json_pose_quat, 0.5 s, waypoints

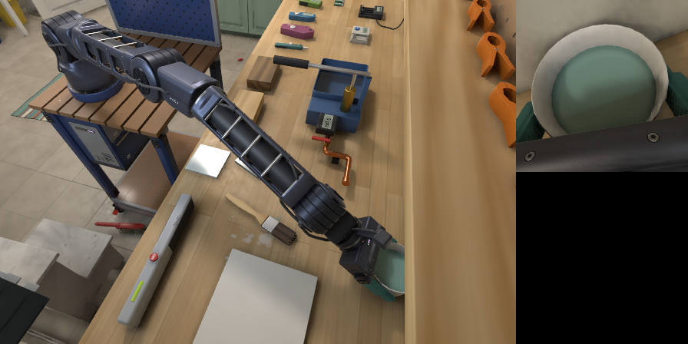R 604 1041 31, 14 82 -56, 99 -17 0, 97. Camera 872 833 637, -58 -19 -79, -30 95 -1
{"arm": {"position": [0.604, 1.041, 0.031], "rotation": [0.303, -0.677, -0.568, -0.357], "gripper": 0.097}}

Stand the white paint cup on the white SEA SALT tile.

{"arm": {"position": [0.602, 1.031, 0.092], "rotation": [0.305, -0.675, -0.569, -0.357], "gripper": 0.084}}
